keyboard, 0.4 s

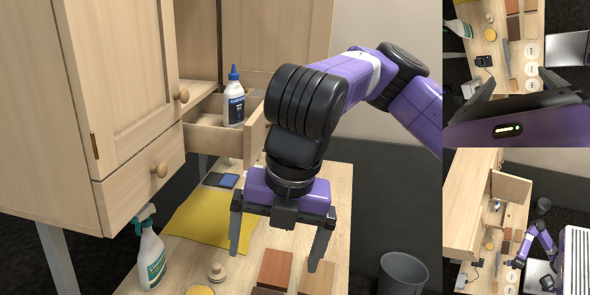R 71 382 407, -8 99 13, 97 11 -20, 110. Camera 1722, -1 44 90, 100 2 0

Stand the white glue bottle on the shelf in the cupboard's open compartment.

> a8 f4 w32 i8 q13 j3
